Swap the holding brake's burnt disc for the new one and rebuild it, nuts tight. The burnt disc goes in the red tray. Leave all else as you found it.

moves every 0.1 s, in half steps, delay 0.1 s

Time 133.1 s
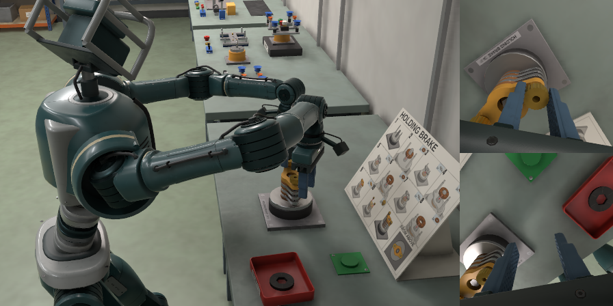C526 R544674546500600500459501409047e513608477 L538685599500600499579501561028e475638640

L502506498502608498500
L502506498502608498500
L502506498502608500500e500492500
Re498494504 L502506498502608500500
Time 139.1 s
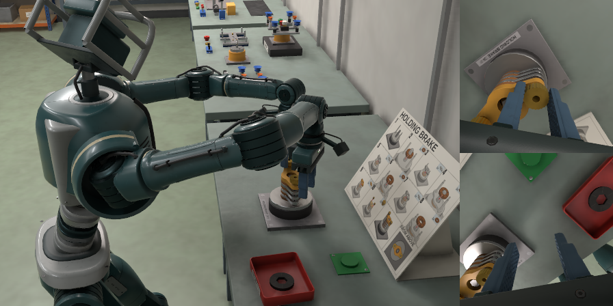C526 R544674546500600500459500409047e513607477 L538685599499600500579501561029e475639639

L502500498502606498500
L502500498500606498500e500492502
L502500498500608500500
L502500498500608500500
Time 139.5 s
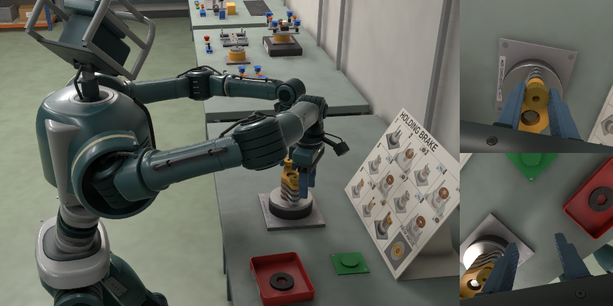C526 R544674546500600500459500409047e513607477 L538685599500600500599500485029e475638639

L502500498500606500500
L500500498500608500500
L500500498500608500500e500490502
L500500498500608500500
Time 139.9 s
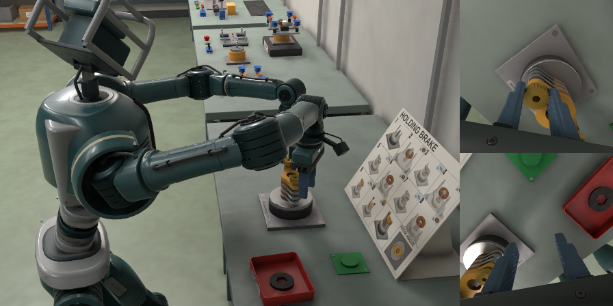C526 R544674546500600500459500409047e513608477 L538685599500600500558500418029e475637640

L500500498502606500500
L500500500502606500500
L500500500502598500500
L500500500502562500500
